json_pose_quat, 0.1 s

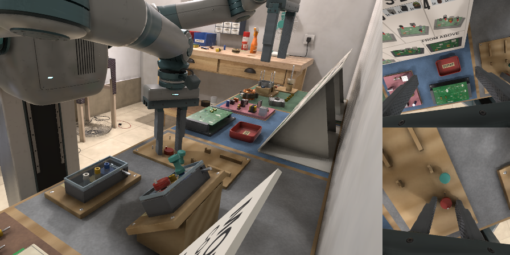R 433 62 23, 0 0 -100, -50 -86 0, 42. L 575 345 261, 0 0 -100, 0 -100 0, 128. Camera 820 -436 342, -50 78 -38, 82 57 8
{"right": {"position": [0.433, 0.062, 0.023], "rotation": [0.000, 0.966, -0.260, -0.002], "gripper": 0.042}, "left": {"position": [0.575, 0.345, 0.261], "rotation": [0.001, 1.000, 0.000, -0.001], "gripper": 0.128}}

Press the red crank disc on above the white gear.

{"right": {"position": [0.433, 0.063, 0.023]}, "left": {"rotation": [0.000, 1.000, 0.000, -0.001]}}
